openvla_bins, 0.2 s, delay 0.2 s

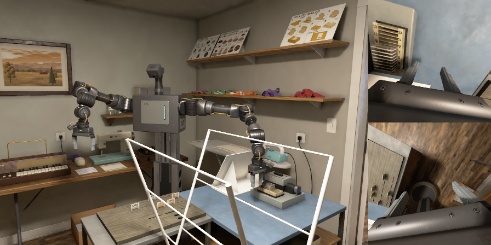R -588 149 1539, 0 99 14, -95 -4 30, 110. L 427 363 1542, 0 99 14, -83 8 -56, 56. Base. Camera 1502, 0 -99 -14

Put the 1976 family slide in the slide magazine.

128 128 128 128 128 128 255 89 129 123 128 128 128 130 128 128 128
